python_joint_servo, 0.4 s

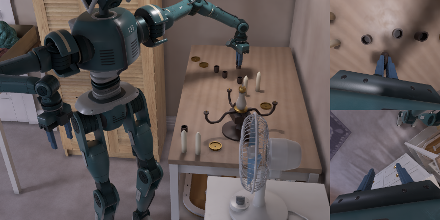R joints 79 95 -73 130 -88 89 -161, 316 -376 1082, 9 2 -100, -29 96 -1, 60. L joints 84 110 -123 57 116 -60 14, 67 765 908, 0 0 -100, -97 26 0, 7. Torso joints 486. Base. Camera 1464 -779 1940, -68 50 -54, 61 79 -3
right.servo_j([1.376, 1.656, -1.278, 2.276, -1.528, 1.553, -2.812])
right.gripper.move(0.060)
left.servo_j([1.463, 1.924, -2.150, 0.987, 2.022, -1.047, 0.236])
left.gripper.move(0.007)
torso.move(0.486)
base.move(0.000, 0.000, 0.000)

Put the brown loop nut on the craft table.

left.servo_j([1.574, 1.873, -2.363, 0.916, 2.116, -0.975, 0.181])
left.gripper.move(0.005)
